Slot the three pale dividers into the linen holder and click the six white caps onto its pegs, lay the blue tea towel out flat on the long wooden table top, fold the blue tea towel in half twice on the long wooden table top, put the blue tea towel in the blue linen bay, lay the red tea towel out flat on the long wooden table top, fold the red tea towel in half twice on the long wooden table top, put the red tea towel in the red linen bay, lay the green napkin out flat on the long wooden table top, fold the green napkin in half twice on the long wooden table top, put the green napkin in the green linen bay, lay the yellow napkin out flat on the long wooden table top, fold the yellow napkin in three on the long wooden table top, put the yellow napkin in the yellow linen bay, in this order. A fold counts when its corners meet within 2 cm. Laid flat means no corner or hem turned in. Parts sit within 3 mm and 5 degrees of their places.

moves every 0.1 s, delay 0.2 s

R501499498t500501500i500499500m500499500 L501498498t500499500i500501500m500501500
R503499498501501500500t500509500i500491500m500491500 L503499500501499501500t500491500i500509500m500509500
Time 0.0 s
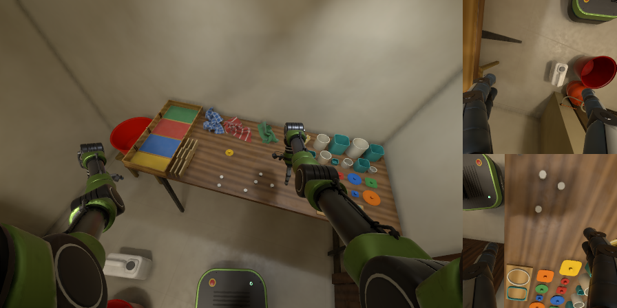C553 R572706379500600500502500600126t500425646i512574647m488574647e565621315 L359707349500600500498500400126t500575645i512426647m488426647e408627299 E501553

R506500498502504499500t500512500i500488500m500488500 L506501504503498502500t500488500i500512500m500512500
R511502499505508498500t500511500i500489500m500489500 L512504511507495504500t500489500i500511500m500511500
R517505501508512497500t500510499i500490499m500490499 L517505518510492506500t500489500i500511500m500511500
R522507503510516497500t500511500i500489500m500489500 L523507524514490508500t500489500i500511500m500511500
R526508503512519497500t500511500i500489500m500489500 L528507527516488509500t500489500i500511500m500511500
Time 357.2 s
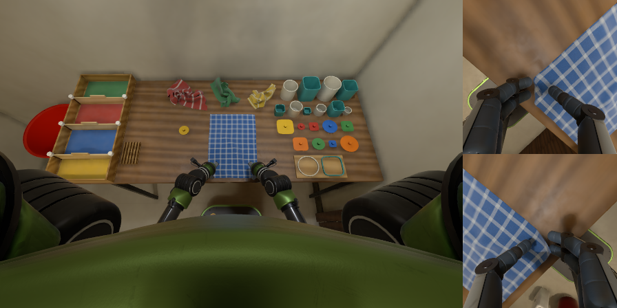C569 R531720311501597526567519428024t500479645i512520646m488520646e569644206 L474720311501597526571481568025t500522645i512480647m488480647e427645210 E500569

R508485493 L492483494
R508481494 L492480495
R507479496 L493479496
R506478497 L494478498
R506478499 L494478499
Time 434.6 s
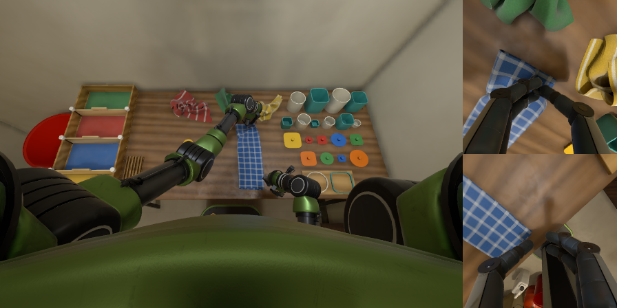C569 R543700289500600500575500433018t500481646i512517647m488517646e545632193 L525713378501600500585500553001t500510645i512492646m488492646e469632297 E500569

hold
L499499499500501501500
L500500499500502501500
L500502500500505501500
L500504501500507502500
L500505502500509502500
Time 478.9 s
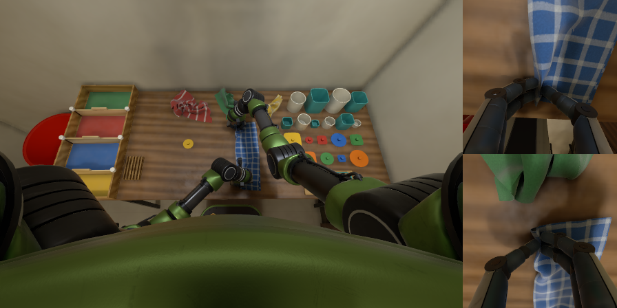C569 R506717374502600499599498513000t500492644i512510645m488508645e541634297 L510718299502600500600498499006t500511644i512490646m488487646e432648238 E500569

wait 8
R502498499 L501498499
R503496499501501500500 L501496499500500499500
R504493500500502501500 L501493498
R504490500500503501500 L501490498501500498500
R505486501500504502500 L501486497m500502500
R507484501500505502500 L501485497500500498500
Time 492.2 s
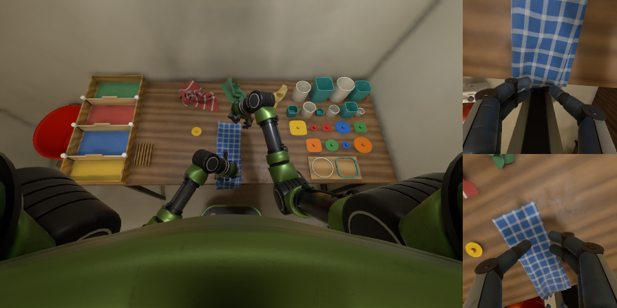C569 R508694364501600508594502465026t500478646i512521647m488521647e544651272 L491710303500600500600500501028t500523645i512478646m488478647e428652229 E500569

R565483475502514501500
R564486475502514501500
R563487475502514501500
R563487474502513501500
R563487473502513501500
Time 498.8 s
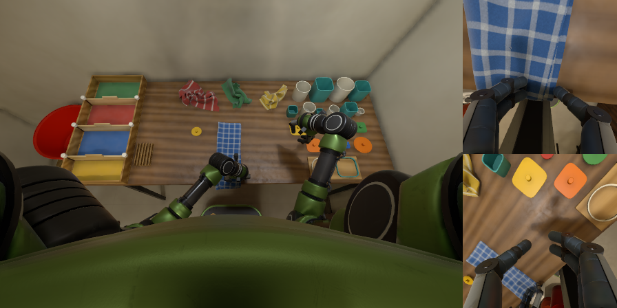C569 R567681343500599514570510429026t500478646i512521647m488521647e549655246 L500723304496600500600504501040t500530646i512473646m488473646e431654238 E500569

hold
hold
L500501499t500496500i500505500m500505500
L501501499t500495500
L502501499
L503501499t500495500i500504500m500504500
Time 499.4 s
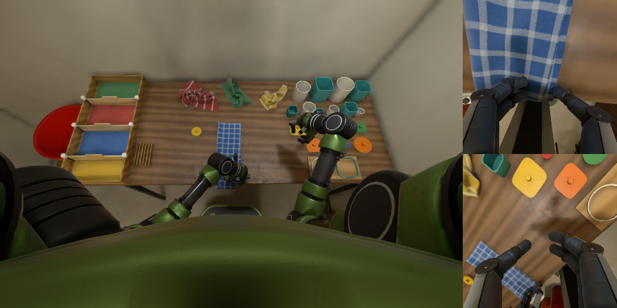C569 R567681343500599514570510429026t500478646i512521647m488521647e549655246 L501723304497600500600503501037t500529645i512475646m488475646e431654238 E500569

L504501499500500501500t500495500
L504501499t500495500
L503501499t500497499i500502499m500502499
L502501499t500495498i500505499m500505499
L501501499501500501500
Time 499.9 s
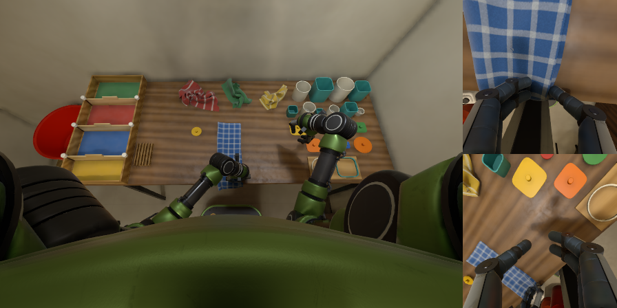C569 R567681343500599514570510429026t500478646i512521647m488521647e549655246 L502723304497600500600503501026t500523645i512479646m488480646e431654239 E500569

hold
Lt500498500
L500500499500500500500
hold
hold
Lt500501501m500500501
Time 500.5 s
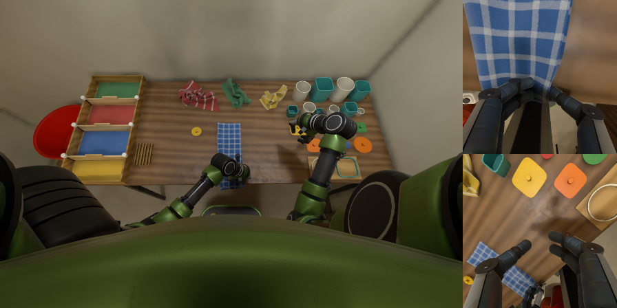C569 R567681343500599514570510429026t500478646i512521647m488521647e549655246 L502724304496600500600504501017t500518644i512483646m488484645e432654239 E500569

Lt500502501i500500501m500499501
L500499500500500497500i500499501
L499499500500500494500
L499499500500500492500
L498499499500500491500
L498499499501500491500
L498499499501500492500
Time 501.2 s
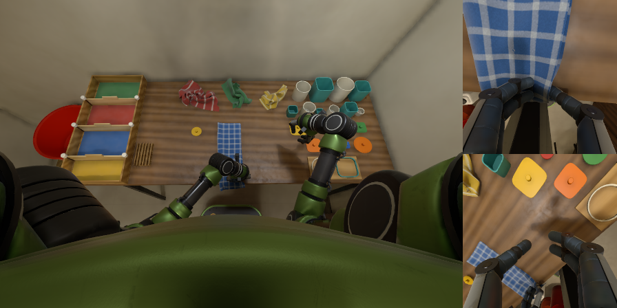C569 R567681343500599514570510429026t500478646i512521647m488521647e549655246 L502723304500600500600500501019t500519645i512483646m488484646e431654238 E500569

hold
L499500499500500497500
hold
Lt500501500
hold
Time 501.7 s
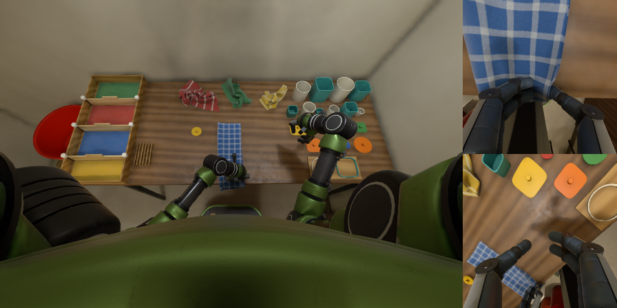C569 R567681343500599514570510429026t500478646i512521647m488521647e549655246 L502723304509600500600491501019t500520645i512482646m488484646e430653235 E500569

hold
L499500499500500497500
L498499499500500493500
L497499499500500491500
L497499499500500489500
L497499499500500490500
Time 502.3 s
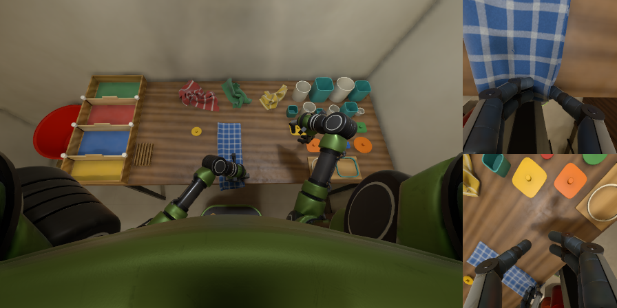C569 R567681343500599514570510429026t500478646i512521647m488521647e549655246 L502723304512599500599488501020t500520645i512483646m488484646e430653234 E500569

L497498499500500490500
hold
hold
hold
hold
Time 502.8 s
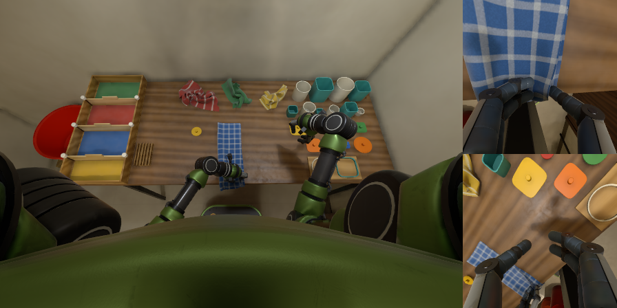C569 R567681343500599514570510429026t500478646i512521647m488521647e549655246 L501722304525597500597475501020t500521645i512483646m488483646e430653231 E500569

hold
L501499499t500499500i500501500m500501500
L502498499t500496499i500503499m500503499
L503498499t500495499i500504499
L504498500m500503499
L504498500
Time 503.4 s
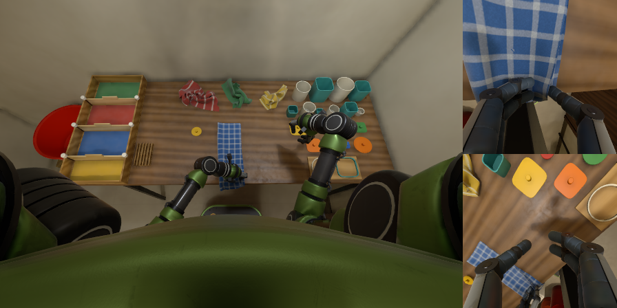C569 R567681343500599514570510429026t500478646i512521647m488521647e549655246 L502722304526597500597474501017t500518644i512484646m488485646e430653230 E500569

L504497499t500498500i500502500m500502500
L503497499m500502500
L503498499t500498500
Li500502500m500502500
Lt500498500
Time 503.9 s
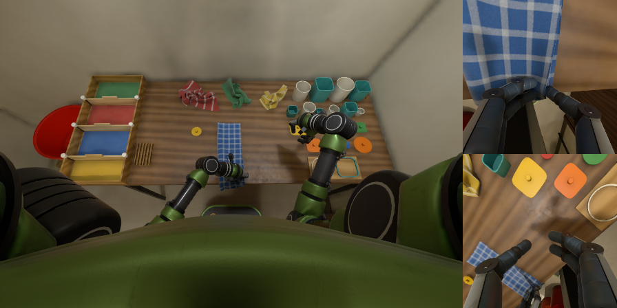C569 R567681343500599514570510429026t500478646i512521647m488521647e549655246 L503721304526597500597474501010t500515644i512487646m488488645e430653231 E500569

L501499499i500502500m500502500
Lt500498500
L500499499i500502500m500502500
Lt500498500
Li500502500m500502500
Lt500498500m500502500
Li500502500
Lt500498500m500502500
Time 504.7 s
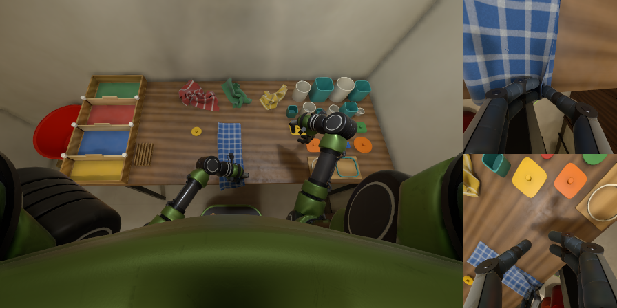C569 R567681343500599514570510429026t500478646i512521647m488521647e549655246 L504721304526597500597474501002t500511644i512491646m488491646e430653231 E500569

Li500502499
Lt500498499m500502499
Li500502499m500502499
Li500502500
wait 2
L501499499500500501500
L502499499500500502500
L504498498500500505500t500498500
L506498498500500507500
L507497498500500509500
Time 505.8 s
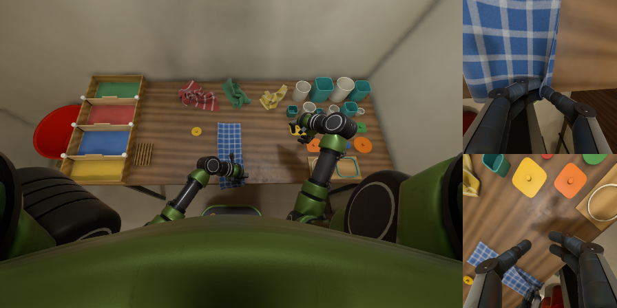C569 R567681343500599514570510429026t500478646i512521647m488521647e549655246 L504721304524597500597476501000t500509644i512493645m488493645e430653232 E500569

L508497498501500510500m500502500
L507497498500500509500
L505497498500500507500t500498499
Li500502499m500503499
hold
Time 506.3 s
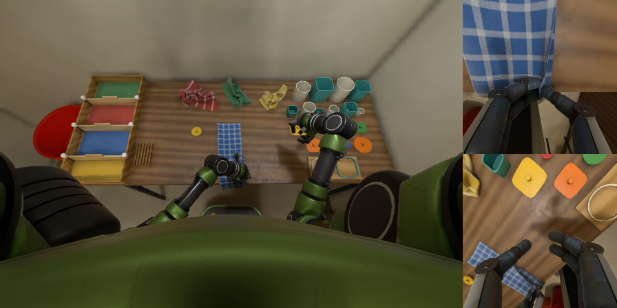C569 R567681343500599514570510429026t500478646i512521647m488521647e549655246 L506720304513599500599487501000t500509644i512493646m488493646e430653235 E500569

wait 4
L500500499t500499500i500501500m500501500
L501500499t500504500i500495500m500495500
L502501499t500510501i500489501m500489501
L502502499t500511501i500487501m500487501
L503502499
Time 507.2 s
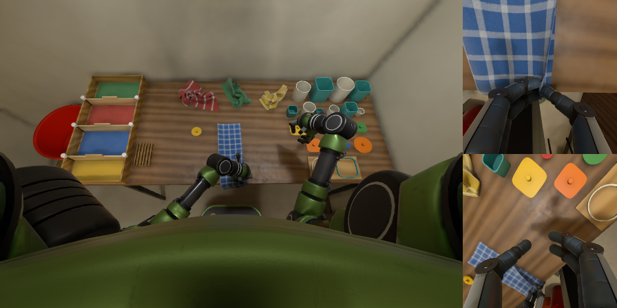C569 R567681343500599514570510429026t500478646i512521647m488521647e549655246 L507720304511599500599489501000t500510644i512493646m488493646e430654237 E500569

L504502500
L508502500501500501500
L511501500501500502500t500501500
L515501499500500503500
L517499500500500504500
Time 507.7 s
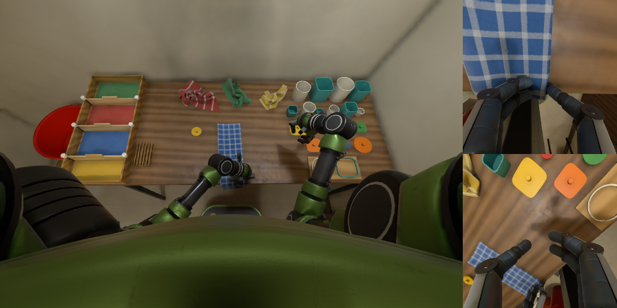C569 R567681343500599514570510429026t500478646i512521647m488521647e549655246 L508721304510599500599490501023t500521645i512480647m488480647e431654238 E500569

L516496504500500504500
L513491508500500504500
L509484515500500504500
L505479520500500504500
L499478528500500504500
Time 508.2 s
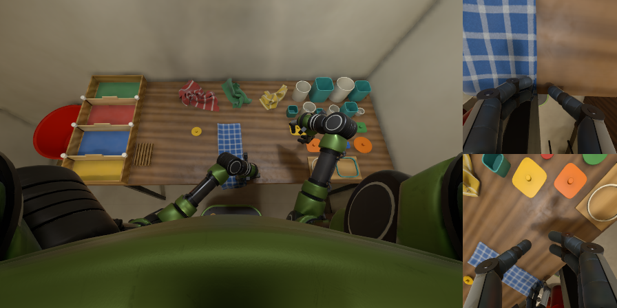C569 R567681343500599514570510429026t500478646i512521647m488521647e549655246 L514720305505600500600495501024t500521645i512480647m488480647e434654243 E500569

L493480535
L484486544500500502500
L477492551
L471496556
L468497558
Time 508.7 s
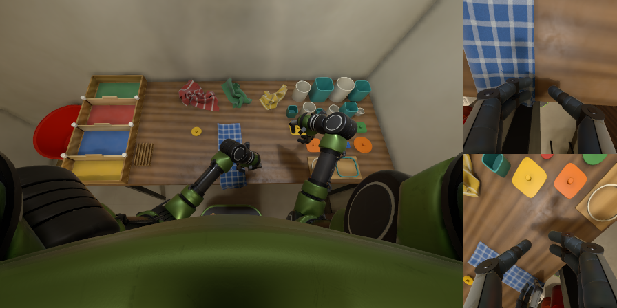C569 R567681343500599514570510429026t500478646i512521647m488521647e549655246 L514713316501600500600499501024t500521645i512480647m488480647e440655249 E500569

L466497559
L466498559
L468500558
L472502556
L478507551
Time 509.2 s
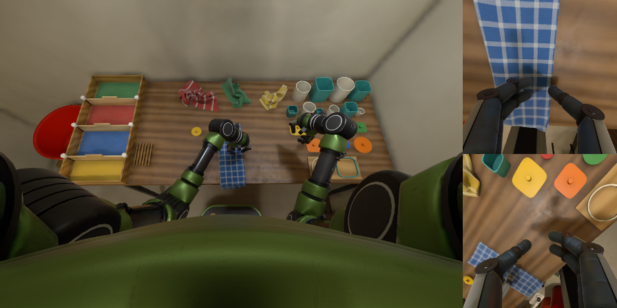C569 R567681343500599514570510429026t500478646i512521647m488521647e549655246 L502712338501600499600499501024t500521645i512480647m488480647e446654261 E500569

L485512547
L490516543
L493518540
L494516533
L495512525
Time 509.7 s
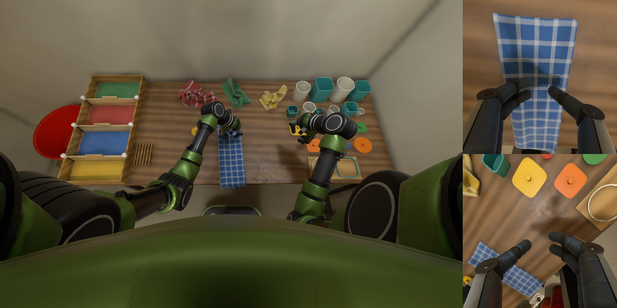C569 R567681342500599514570510429026t500478646i512521647m488521647e549655245 L494715358501600499600499501024t500521645i512480647m488480647e449650277 E500569

L497507515
L498503507
hold
hold
hold
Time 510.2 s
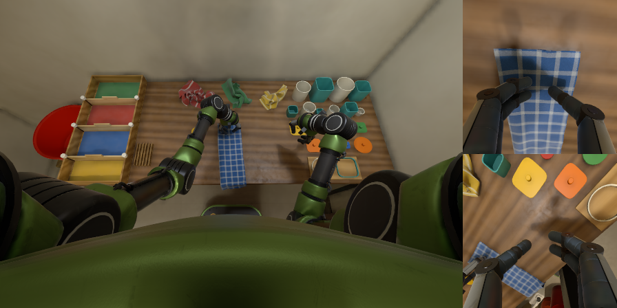C569 R567681342500599514570510429026t500478646i512521647m488521647e549655245 L492720368501600500600499501024t500521645i512480647m488480647e451645287 E500569

L499501499
L499502499500500501500
L499505499
L499506499500500502500
L499507500
L500506500
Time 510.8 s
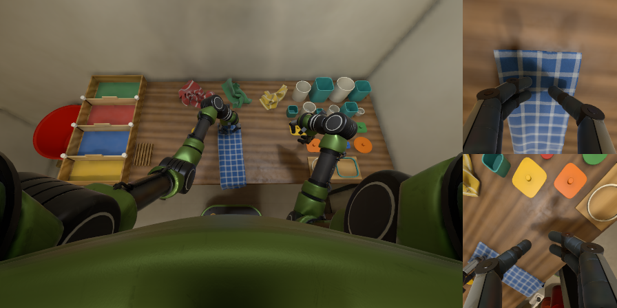C569 R567681342500599514570510429026t500478646i512521647m488521647e549655245 L492721368500600500600500501024t500521645i512480647m488480647e451645287 E500569

hold
hold
hold
L499500499
hold
hold
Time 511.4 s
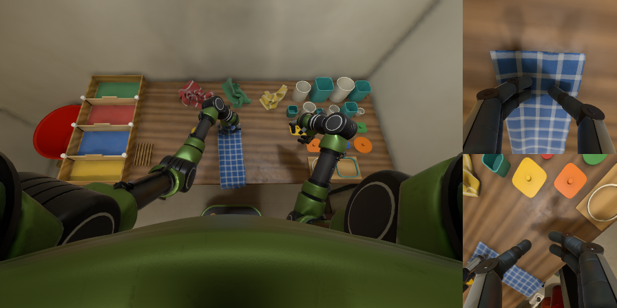C569 R567681342500599514570510429026t500478646i512521647m488521647e549655245 L492723368499600500600501501024t500521645i512480647m488480647e451645288 E500569

L500500500
L500500501t500501501
L501500503m500500499
L502500505
L503501507
L503501507
L503501507m500500501
L503500507
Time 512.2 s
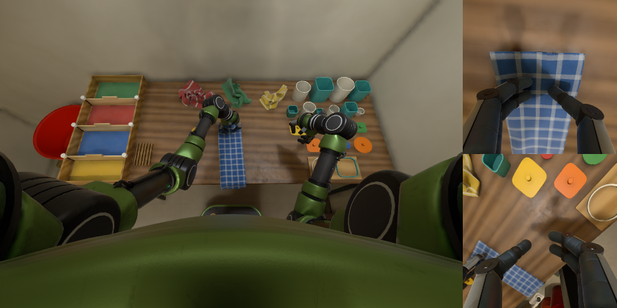C569 R567681343500599514570510429026t500478646i512521647m488521647e549655246 L493723370499600500600501500024t500521645i512480647m488480646e452644290 E500569

L503501506
L502501504
Lt500502501
hold
hold
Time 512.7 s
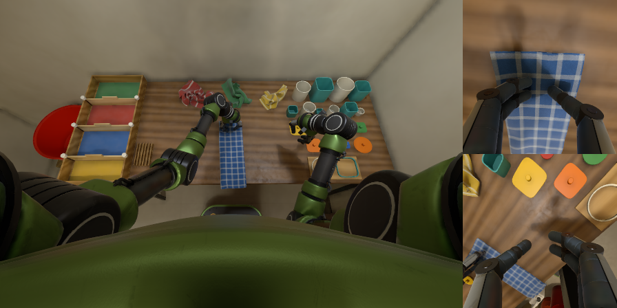C569 R567681343500599514570510429026t500478646i512521647m488521647e549655246 L494723373499600500600501500023t500520645i512480647m488480647e453642293 E500569

L500497500t500503501
L500494500
L500487499501500500500
L500482498501501500500t500501500
L500483498t500499499
hold
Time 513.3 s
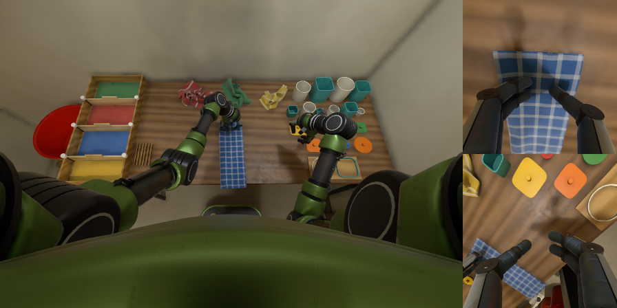C569 R567681342500599514570510429026t500478646i512521647m488521647e549655245 L494721373499600500600501501026t500523646i512480647m488480647e453642293 E500569

hold
Lt500499500
hold
hold
L499494495502505501500t500504500i500496500m500496500
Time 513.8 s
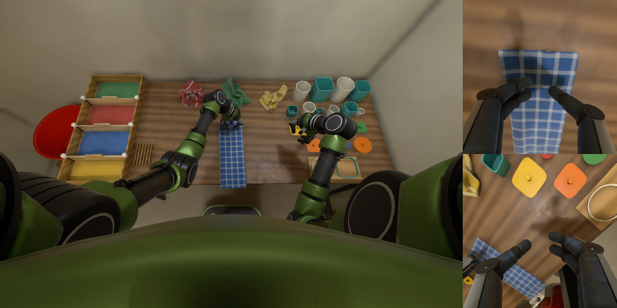C569 R567681342500599514570510429026t500478646i512521647m488521647e549655245 L494718373499600500600501500024t500521646i512480647m488480647e453643291 E500569

L498489491504510501500t500513500i500488500m500487500
L498487486506516501500t500515500i500485500m500484500
L498488483507520501500t500512500
L497490481508522502500
L497491480509524502500
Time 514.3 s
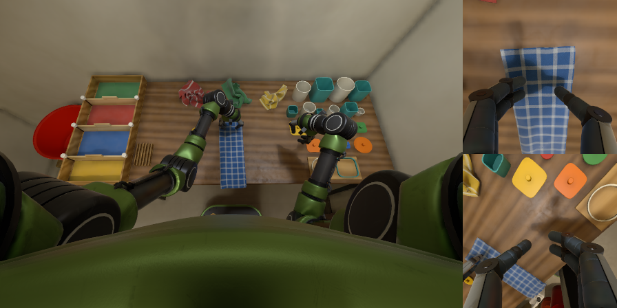C569 R567681342500599514570510429026t500478646i512521647m488521647e549655245 L494715370498600505599503489048t500533646i512468647m488468647e452644289 E500569

L497492480509524502500
L497492479509525502500
L497492479509524502500
L497491479509525502500
L497492479509524502500
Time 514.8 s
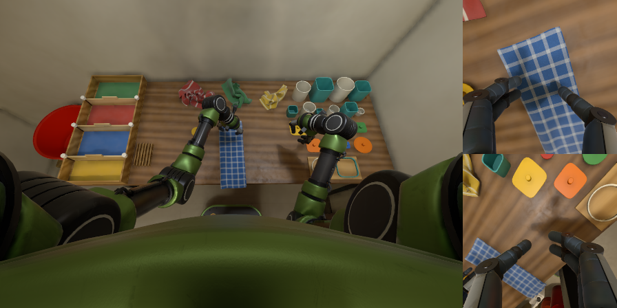C569 R567681342500599514570510429026t500478646i512521647m488521647e549655245 L493712363499598517591508459056t500537646i512464647m488464647e450648280 E500569

L497491479509525502500
L497492479509524502500
L497492480509525502500
L497493481508524503500
L497494481508524504500
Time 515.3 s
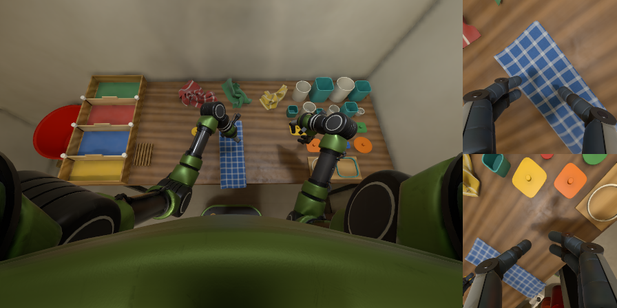C569 R567681342500599514570510429026t500478646i512521647m488521647e549655245 L492709356504596529573517433056t500537646i512464647m488464647e448652271 E500569

L498496481508524506500
L500497481508524507500
L500497482508524508500
L500497482508523508500
L499498482508523508500
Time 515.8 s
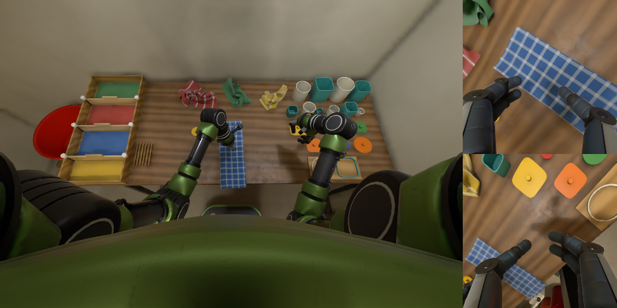C569 R567681343500599514570510429026t500478646i512521647m488521647e549655246 L492707349509592538546530416056t500537646i512464647m488464647e446653263 E500569

L499498483509523508500
L499498482509523509500
L499498482509523509500
L499498482508523509500
L499498483508524508500
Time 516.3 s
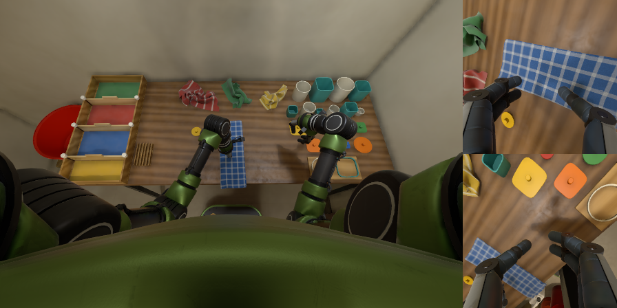C569 R567681343500599514570510429026t500478646i512521647m488521647e549655246 L491706343512589545515543411056t500537646i512464647m488464647e444654257 E500569

L499497483508524508500
L499497483508524508500
L499497483508523508500
L499498483509523509500
L500498483509523509500
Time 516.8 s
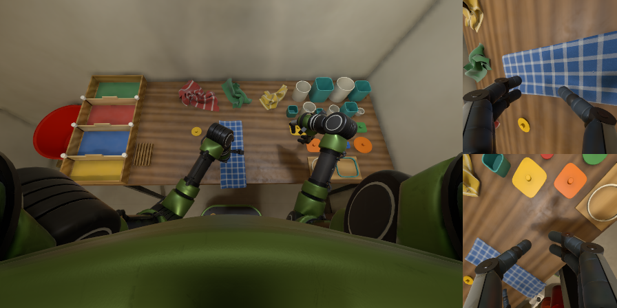C569 R567681343500599514570510429026t500478646i512521647m488521647e549655246 L491705337517585550482553417056t500537646i512464647m488464647e441655250 E500569

L500498482509523509500
L501499482508523509500
L501499481508523509500
L502500480507523510500
L502500480508523510500
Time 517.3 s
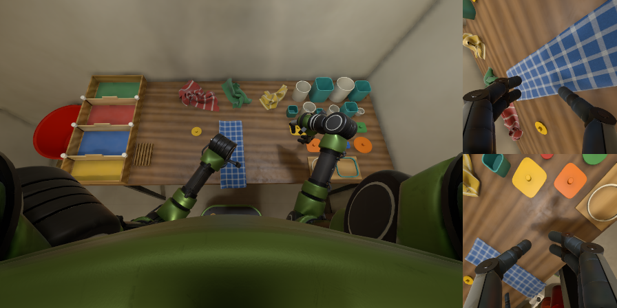C569 R567681343500599514570510429026t500478646i512521647m488521647e549655246 L492705331524581553452557434056t500537646i512464647m488464647e436655244 E500569

L502500481508523510500
L501500481508523510500
L501500481508523510500
L501499482508523510500
L501500481508523510500
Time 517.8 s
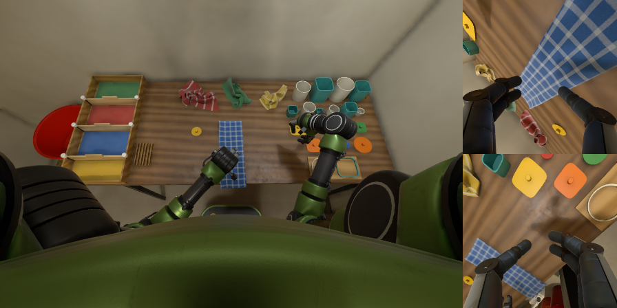C569 R567681343500599514570510429026t500478646i512521647m488521647e549655246 L493705323529579553427555458056t500537646i512464647m488464647e431654239 E500569

L501499481508523510500
L501500481508523510500
L502500482508523510500
L502501482507523510500
L502501482507522511500
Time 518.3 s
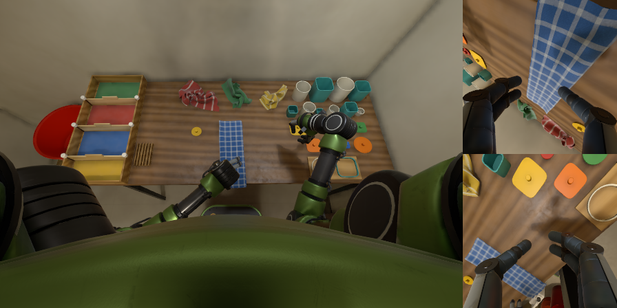C569 R567681343500599514570510429026t500478646i512521647m488521647e549655246 L493705317535578551412546489056t500537646i512464647m488464647e424652235 E500569

L502502482507521513500
L502502483507521515500
L502503484507520516500
L503503484507520516500
L503504484507519516500
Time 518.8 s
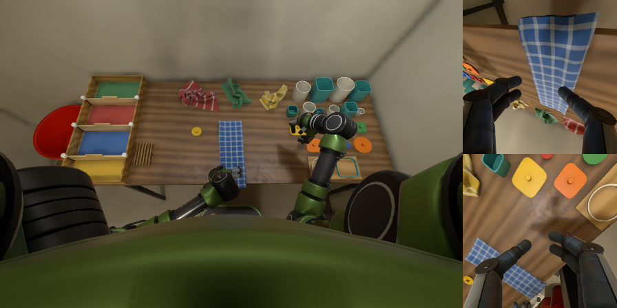C569 R567681343500599514570510429026t500478646i512521647m488521647e549655246 L494705310536580548407530519056t500537646i512464647m488464647e418651234 E500569

L503504483507519516500
L503505483507519517500
L503504483507519517500
L503504483506519517500
L503504483506519516500
